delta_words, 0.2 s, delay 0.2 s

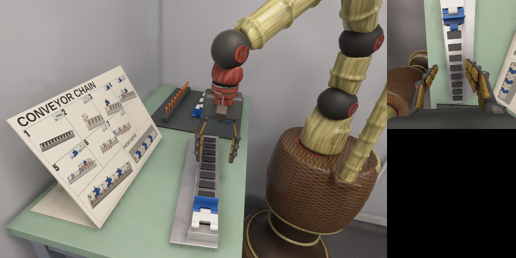R 85 372 505, 0 100 -1, -99 0 13, 76. Camera 485, 3 51 86, 100 -6 0

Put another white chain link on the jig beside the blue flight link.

R right 24 down 4 away 115 tipaway 1 cw 2
